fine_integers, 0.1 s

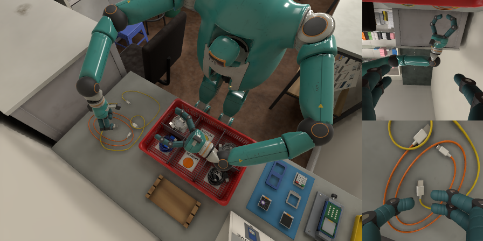R 583 -306 866, 9 6 -99, 76 64 11, 24, tips 0 -21 130, 12 20 131, -12 20 131. L 490 -33 1002, 1 -99 14, 100 1 1, 109, tips 0 64 146, 12 -63 147, -12 -63 147. Base. Camera 707 174 1620, -37 -26 -89, -56 83 -1
58341,-30638,86644,13100,27942,1427,2368,0,-2084,12973,1151,1989,13061,-1151,2000,13055,49022,-3294,100216,11036,11043,-12626,10925,0,6362,14583,1151,-6288,14678,-1152,-6258,14693,0,0,0

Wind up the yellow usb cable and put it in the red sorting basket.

58321,-30654,85742,13279,28005,1097,2380,0,-2074,12975,1152,1966,13075,-1151,1976,13070,49030,-3276,100193,11037,11043,-12626,10928,0,6346,14579,1151,-6257,14667,-1151,-6293,14686,-7,-11,-1
